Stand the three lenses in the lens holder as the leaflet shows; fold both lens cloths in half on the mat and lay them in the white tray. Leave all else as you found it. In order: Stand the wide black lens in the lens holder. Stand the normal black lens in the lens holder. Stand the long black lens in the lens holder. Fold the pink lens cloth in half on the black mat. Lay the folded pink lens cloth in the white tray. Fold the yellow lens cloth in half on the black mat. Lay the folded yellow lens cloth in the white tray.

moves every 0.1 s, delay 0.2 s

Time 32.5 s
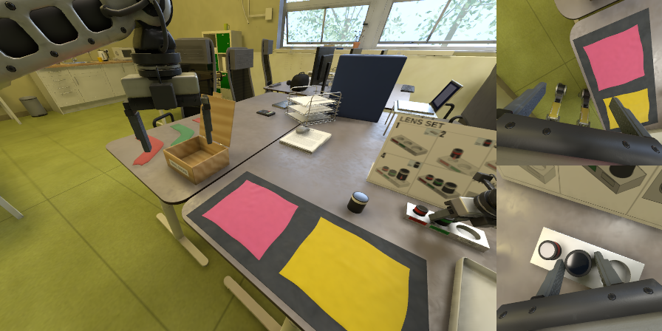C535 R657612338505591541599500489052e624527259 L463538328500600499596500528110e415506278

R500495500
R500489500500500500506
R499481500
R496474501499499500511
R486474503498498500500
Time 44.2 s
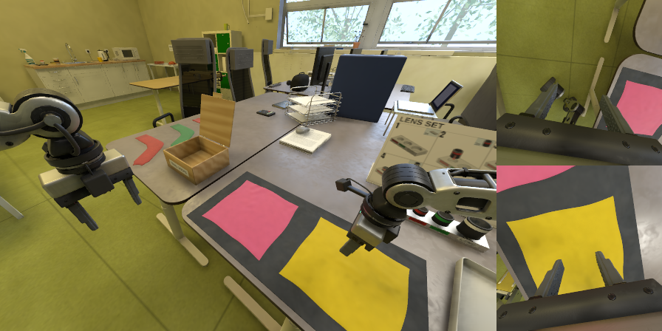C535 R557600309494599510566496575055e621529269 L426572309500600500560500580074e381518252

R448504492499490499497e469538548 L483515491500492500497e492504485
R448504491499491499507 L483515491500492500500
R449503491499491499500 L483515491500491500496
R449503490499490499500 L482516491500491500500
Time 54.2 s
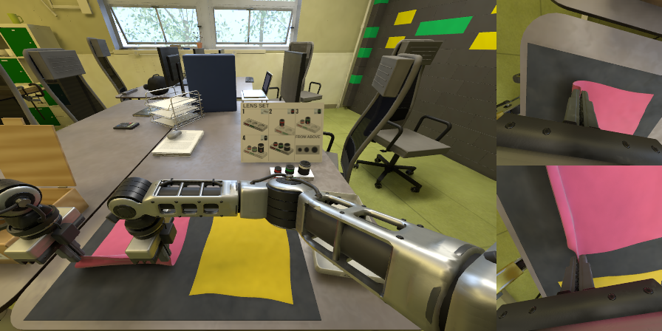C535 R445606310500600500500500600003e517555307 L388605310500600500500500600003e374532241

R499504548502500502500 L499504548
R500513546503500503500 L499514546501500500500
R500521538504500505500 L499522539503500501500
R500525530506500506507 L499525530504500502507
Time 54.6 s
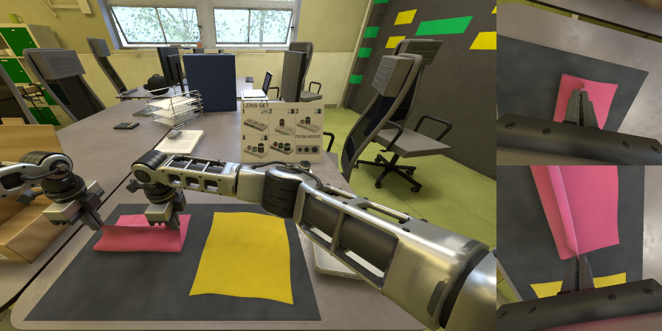C535 R445607331497600501500499600003e515551307 L388606331501600500500500600003e385535260

R500522522506500506500 L498521521504500503500
R499516515505500505517 L499515515504500502512
R499508511504500504500 L499508511504500502500
R499501508503500503510 L499501509504500502510
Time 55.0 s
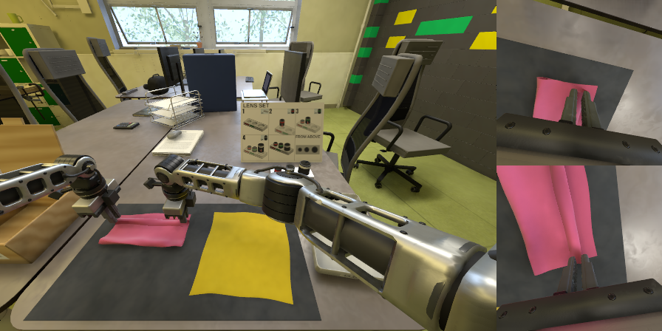C535 R445616341489599509500491600022e517555307 L388614341499600505500495600021e394541268

R500492505502500501500 L500492506503500502500
R500486502501500500505 L501486502502500501506
R499484489498500498500e500490504 L500485488500500500500
R499487474495500495504 L500487473497500498503e478485480
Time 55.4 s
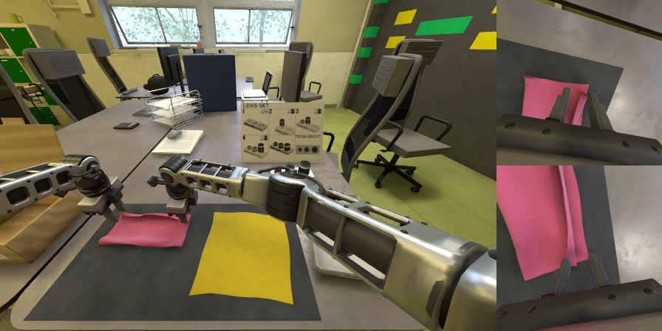C535 R445613343487598512500488599037e518554308 L388612343496600509500491600037e393539268

R499493461494500493500 L500494460495500497500
R500501455493500492500 L501501455494500497500
R500509462494500494500 L500509463495500498500
R500514476496500496500 L500514476496500498500
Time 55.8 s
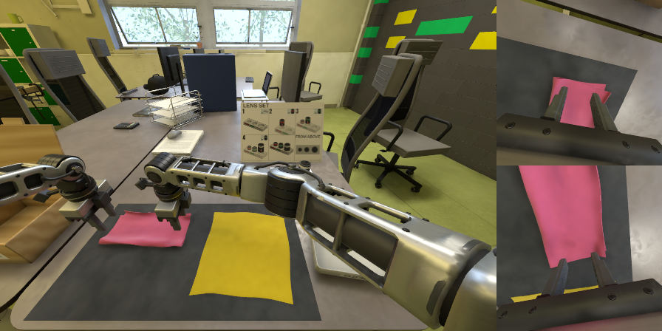C535 R445610328496600503500497600041e516553307 L388609328499600503500497600040e383534256

R500514489 L501515488
R500511496499500499504 L501511496499500500505
R500506499 L500506499
L500502500500500500496
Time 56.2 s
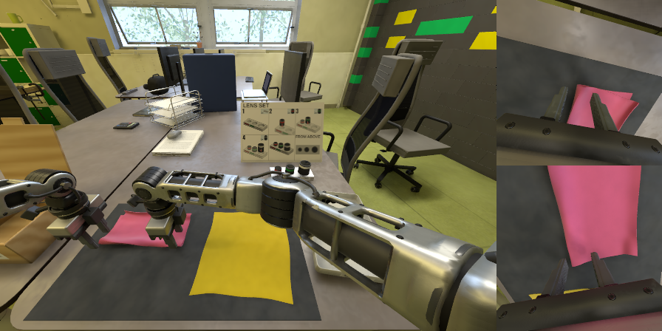C535 R445615322500600500500500600044e515556305 L388614322500600500500500600045e381536253

R500500501500500500497
hold
hold
hold
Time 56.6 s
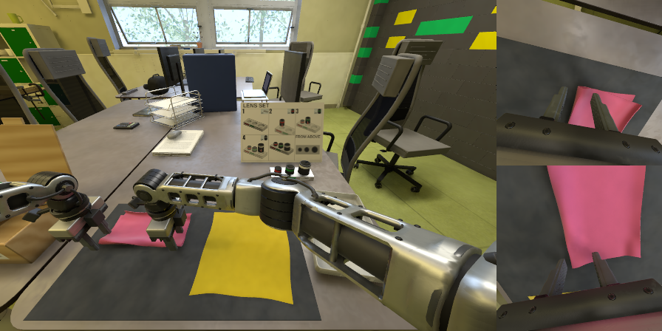C535 R445616322500600499500501600042e515556305 L388615322500600500500500600041e381536253

hold
R502500500500501500500 L501500504500501500500
R504500500 L502500507
R505500500500501500500 L503500507500501500500
R504500500500501500500 L502500506500501500500
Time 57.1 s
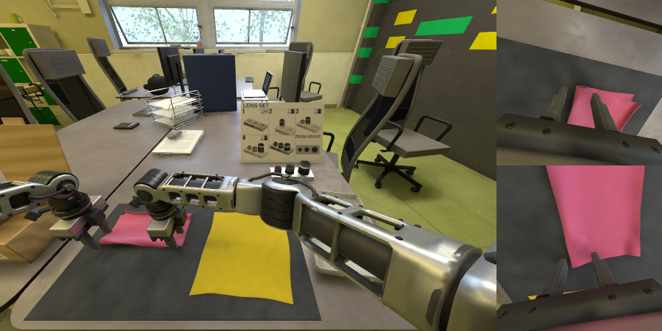C535 R445616322500600499501501600042e516556305 L389615323500600500501500600041e382537254

L501500504
hold
hold
R500501500 L500501500
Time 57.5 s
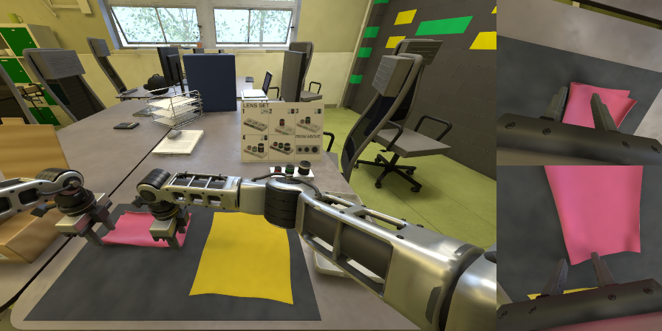C535 R447616322500600500501500600042e517557306 L389615325501600500501500600041e383537256

R500506500 L499507500
R499511500 L498512499
R499510500 L498510499
R500506500 L499506500
R500504500 L500503501
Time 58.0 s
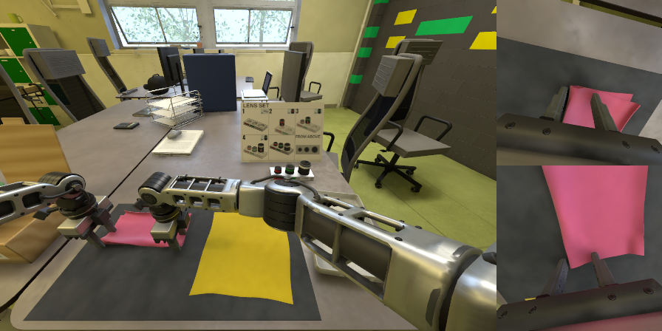C535 R446619322500600499502501600042e516558305 L389618325500600500501500600041e383539256

R500504500500500500492 L500504501500500500492
R500504502 L500504502
R500504503499500500488 L500504503499500500490
R500504504 L500504504499500500490
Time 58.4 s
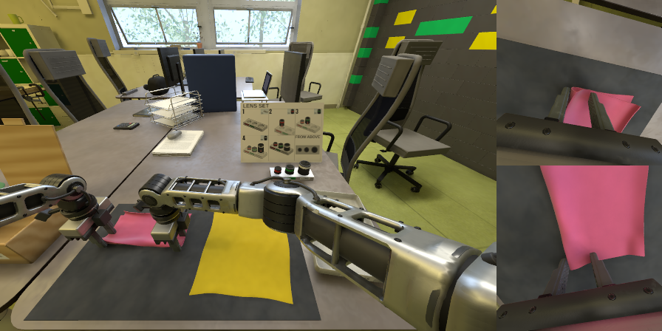C535 R446619322500600500502500600034e516558305 L389619325500600500501500600033e384539257

R500503504499500500490 L500504505500501500493
R500503506 L500504505
R500504506500500500493 L500504505500500500492
R501504507 L500504506
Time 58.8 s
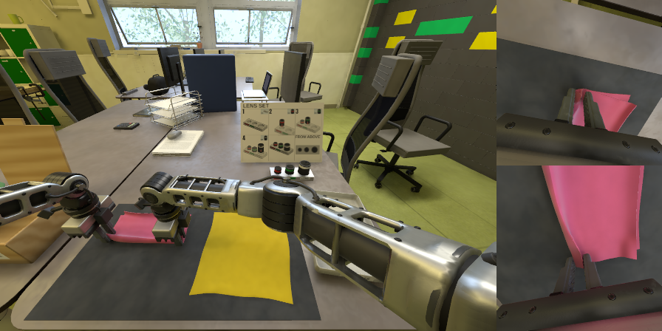C535 R446619324499600500502500600016e515558305 L389619327500600500502500600016e385540259

R501503507500500500495 L500504506
R501503508 L500504506
R501504507 L500504506
hold
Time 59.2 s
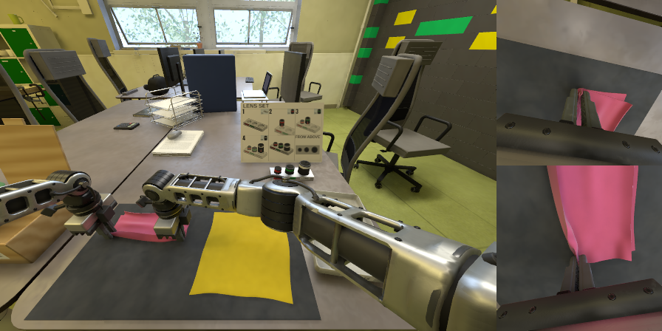C535 R446619326499600499501501600003e515557305 L389618329500600500502500600008e386540261

R502504504500501499500
R502504504500501499490
hold
R502503504 L499503502
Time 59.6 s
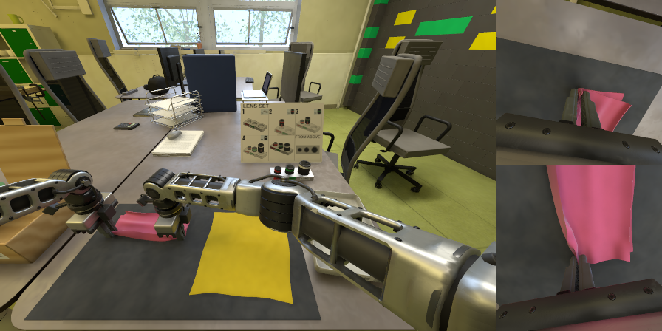C535 R446619326499600499501501600003e514557305 L389619330500600500502500600008e387540261

R502499505 L500499504
R502493507501501499500 L500493506500501500500
R501482509501502499500 L500481508
R500472510500502500500 L501470510500502500495
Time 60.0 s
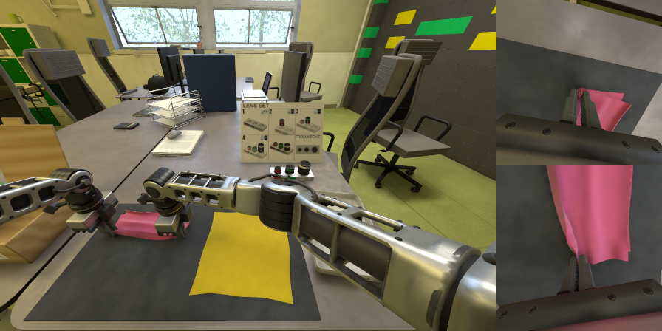C535 R446618328500600499502501600003e515556305 L389617331500600500502500600007e388540261

R499465511500503500500 L502464514501503500500
R499461513500504500500 L502462518501504501500
R499458512500505501500 L502459521502505501500
R500458511501506501500 L502459523503506502500
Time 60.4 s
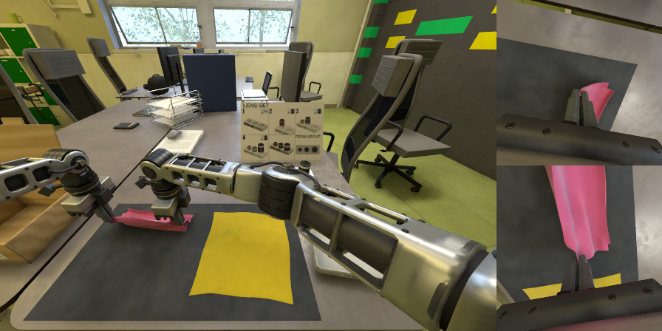C535 R446603333500600500507500600003e514549307 L390603337500600501507499600003e390534265

R500463507501509501500 L501463524505509503500
R498469502500511500500 L502469525507512504500
R497476498500513500500 L502477524508513505500
R496483496500515500500e496488500 L503483524509514505500
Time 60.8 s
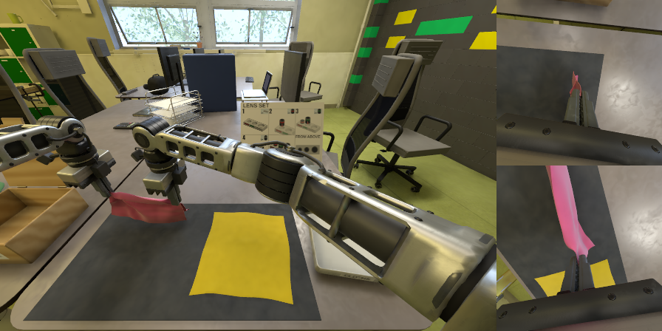C535 R446587336498600500519500598003e513541308 L390586347497600508520493598003e395527270

R495490496500515500500 L504489523509514505500
R495495495500513500500 L504495520508514506500
R496499496500510500500 L503499515506510504500
R498500498500507500500 L502500509504506502500
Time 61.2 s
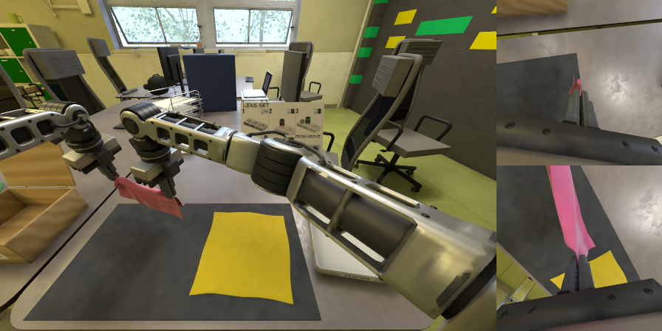C535 R444582334498600501540500592003e511537308 L392581357492597522541483590003e397525272

L501501504502503501500
hold
L500500500
hold
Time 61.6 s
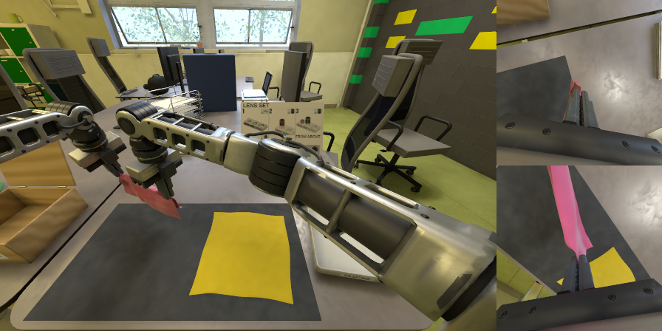C535 R443582333498600501545500589003e511538308 L393581359491596526546481587003e397526272

hold
hold
hold
hold
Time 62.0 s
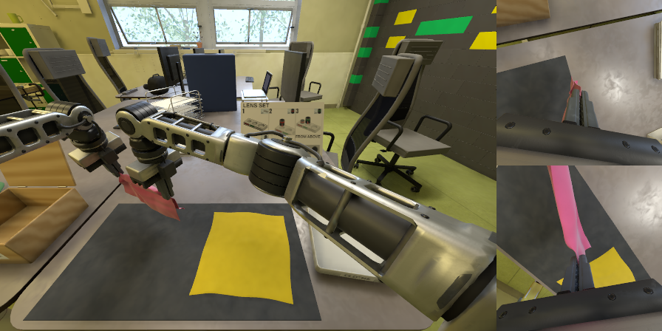C535 R443582333498600501545500589003e511538308 L393581359491596526546481587003e397526272

hold
hold
hold
hold
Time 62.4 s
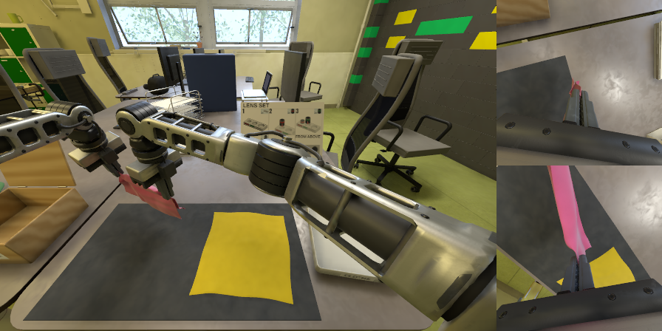C535 R443582333498600501545500589003e511538308 L393581359491596526546481587003e397526272

hold
hold
hold
hold
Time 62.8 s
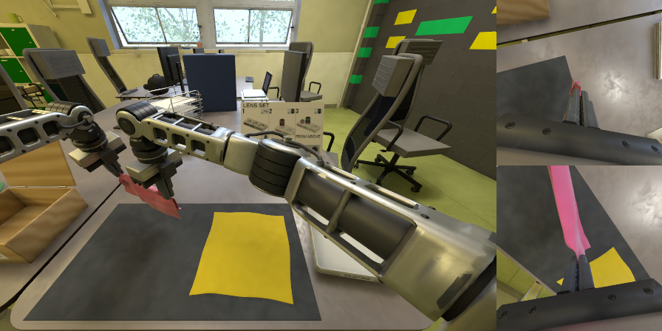C535 R443582333498600501545500589003e511538308 L393581359491596526546481587003e397526272

B500500498
B499500491
B499500483
R500500500 B499500474
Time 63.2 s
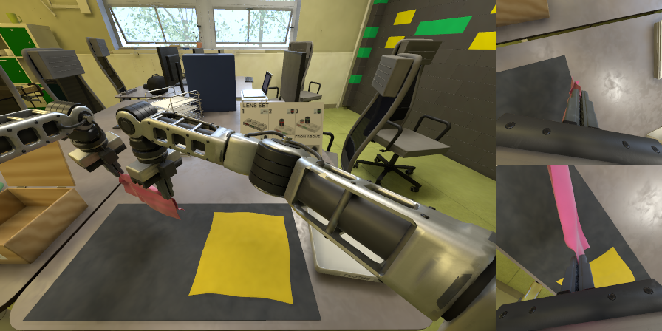C535 R443582333499600501545500589003e511538308 L393581359491596526546481587003e398526272

L501500501 B499500467
B498500459
R501500500 L501500501 B497500452
B497500446
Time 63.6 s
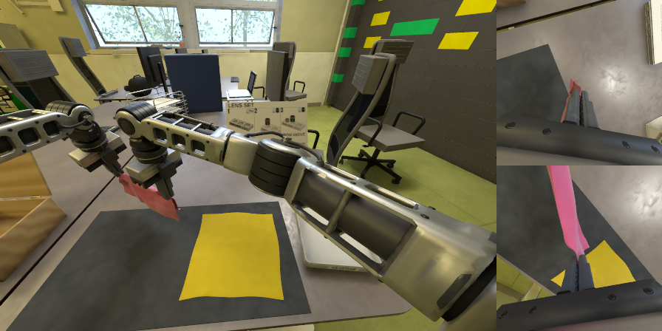C535 R443582333498600501545500589003e511538308 L393581359491596526546481587003e398526272

B497500440
B497500434
R501500501 L501500500 B497500430
B496501426
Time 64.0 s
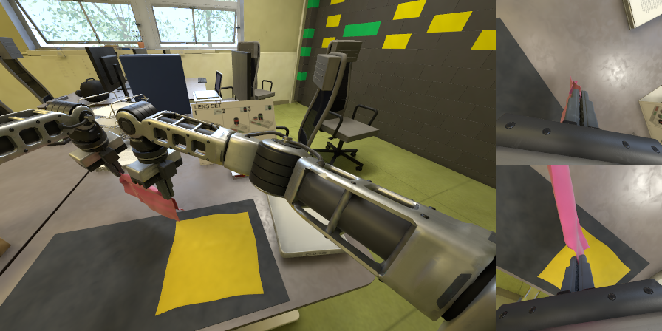C535 R443582333498600501545500589003e511538308 L393581360491596526546481587003e398526272

R500500500500501500500 B496501423
L500499500500501500500 B496500420
B496500419
R501500500 L501500501 B496500418
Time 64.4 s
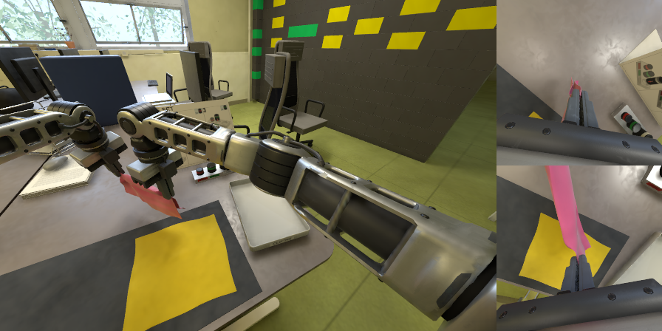C535 R444582333498600501546500589003e511538308 L393581360491596525547481586003e398526273

B496500418
B496500419
B496501421
B496501424
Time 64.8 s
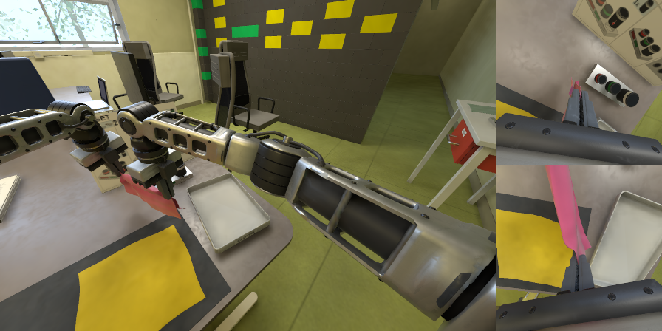C535 R444582333498600501546500589003e511538308 L394581360491596525547481586003e398526273

B497500427
B497500431
L500500500 B497500436
R499500500500500500500 B497500442
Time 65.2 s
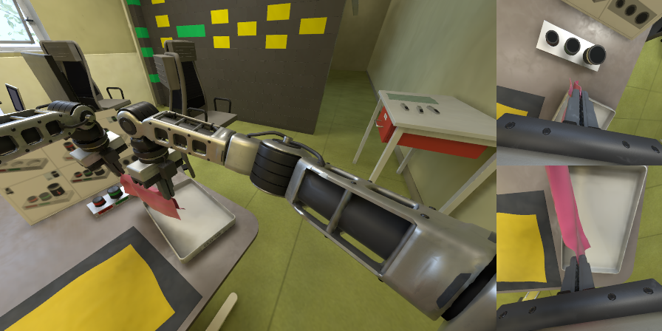C536 R444582333498600501546500589003e511538308 L394581360491596525547482586003e398526273

B497500448
L499500500 B498500455
B498500462
B498500469
